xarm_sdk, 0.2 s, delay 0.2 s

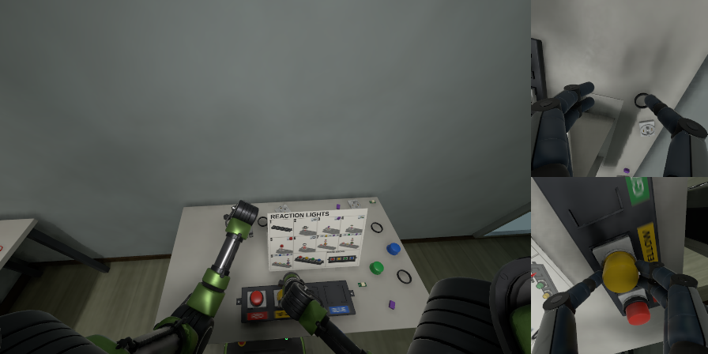R 267 -90 62, -5 15 -99, -97 24 9, 39, tips 0 -28 145, 12 28 146, -12 27 146. L 529 53 161, 0 0 -100, 99 15 0, 70, tips 0 44 145, 12 -43 147, -12 -43 147. Base. Camera 109 -7 969, 66 -4 -75, -6 -100 0
right.set_servo_cartesian([267.3, -89.7, 61.6, 174.9, 7.8, -104.9])
right.set_gripper_position(263)
right.move_thumb(0.0, -28.2, 144.9)
right.move_index(11.5, 28.5, 146.0)
right.move_middle(-11.5, 27.3, 145.6)
left.set_servo_cartesian([528.8, 53.5, 160.6, -179.9, -0.2, 98.6])
left.set_gripper_position(471)
left.move_thumb(0.0, 44.2, 145.3)
left.move_index(11.5, -42.7, 147.0)
left.move_middle(-11.5, -42.9, 146.6)
base.move(0.0, 0.0, 0.0)

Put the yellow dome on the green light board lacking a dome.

right.set_servo_cartesian([266.0, -87.1, 58.8, 175.0, 7.8, -104.9])
right.set_gripper_position(164)
right.move_thumb(0.0, -18.4, 142.7)
right.move_index(11.5, 20.0, 144.4)
right.move_middle(-11.5, 20.8, 145.0)
left.set_servo_cartesian([529.1, 54.1, 160.6, -179.9, -0.1, 98.6])
left.set_gripper_position(474)
left.move_thumb(0.0, 43.9, 146.1)
left.move_index(11.5, -43.1, 147.0)
left.move_middle(-11.5, -43.2, 146.6)
base.move(0.1, 0.1, 0.0)
